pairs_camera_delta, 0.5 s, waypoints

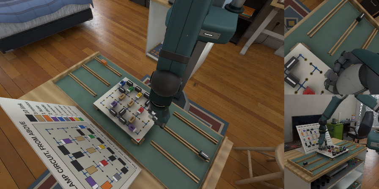R 31 71 548, -49 11 86, 56 79 23, 11, tips 18 49 120, 22 73 99, 5 76 105. Base. Camera 599, 5 -56 -83

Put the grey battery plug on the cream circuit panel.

position x=-2 y=+1 z=+13 rotation rx=+0.2 ry=-2.8 rz=-4.0 grip=-11 thumb thumb_x=+1 thumb_y=+8 thumb_z=-4 index index_x=+0 index_y=-2 index_z=+0 middle middle_x=+0 middle_y=-1 middle_z=+0 | base forward=+0 left=+0 turn_left=+0.0
